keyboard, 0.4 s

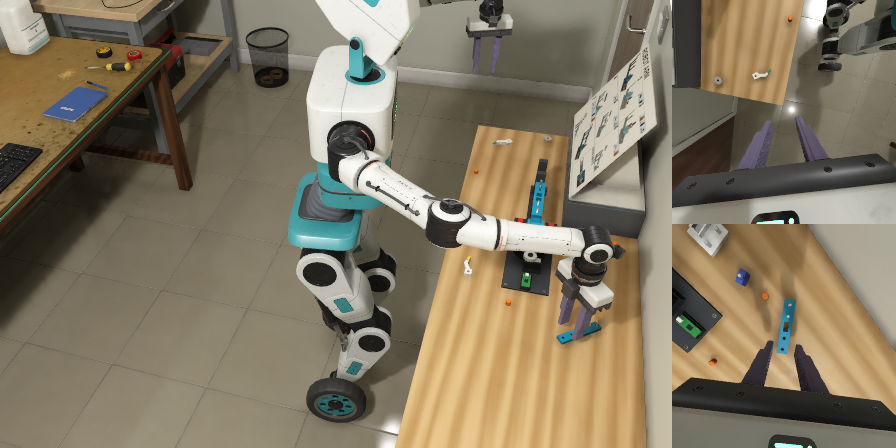R 491 1215 980, 0 100 0, 38 0 -93, 40. L 422 1046 1874, 0 100 0, -100 0 -5, 44. Base. Camera 2110, -3 67 74, 100 4 0

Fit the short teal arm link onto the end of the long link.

R> f25 e1 l1
